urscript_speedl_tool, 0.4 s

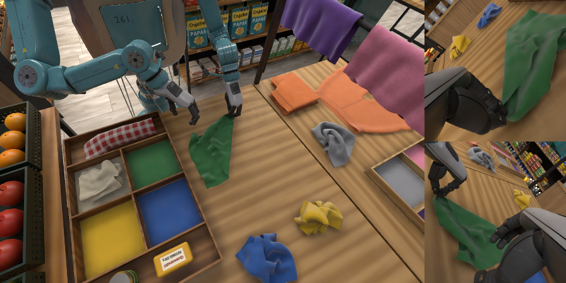R -75 496 412, 0 100 1, 91 1 -42, 50, tips 15 14 124, 21 79 125, 4 79 125. L 101 597 514, 0 100 0, -42 0 91, 0, tips 12 -40 124, 21 -48 125, 5 -49 124. Base. Camera 1379, 3 85 53, 100 -4 0

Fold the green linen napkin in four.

speedl(in_tool([0.017, 0.007, 0.052, -0.01, 0.00, 0.31]), a=5) # right
rq_move(154) # right
set_thumb([0.000, 0.017, 0.000]) # right
set_index([0.001, -0.016, -0.001]) # right
set_middle([0.000, -0.018, 0.002]) # right
speedl(in_tool([0.000, 0.000, 0.000, 0.00, 0.00, 0.00]), a=5) # left
rq_move(255) # left
set_thumb([0.000, 0.000, 0.000]) # left
set_index([0.000, 0.000, 0.000]) # left
set_middle([0.000, 0.000, 0.000]) # left
set_base([0.000, 0.000, 0.000])
